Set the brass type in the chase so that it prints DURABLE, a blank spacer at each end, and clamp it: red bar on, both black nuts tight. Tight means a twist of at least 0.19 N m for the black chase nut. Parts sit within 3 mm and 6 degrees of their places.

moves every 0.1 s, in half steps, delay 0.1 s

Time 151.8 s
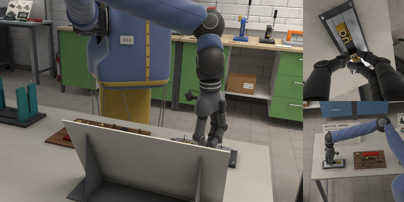C520 R549607454511599504570489571002t500481676i515517680m485493664e442490494

R517498497499500502500
R520498496504500511500
R521498497506500519500
R518500500504500515500
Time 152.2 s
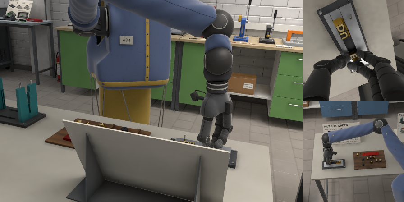C520 R553607453504600507570492571002t500481676i515518680m485493664e454490496

R508500502
hold
hold
R501498503
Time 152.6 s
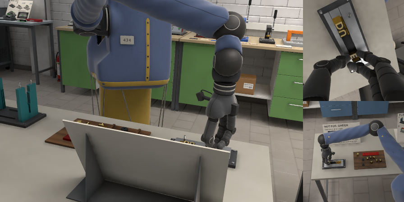C520 R553607453502600507570493571002t500481676i515518680m485493664e457490497

hold
hold
R503498504
hold
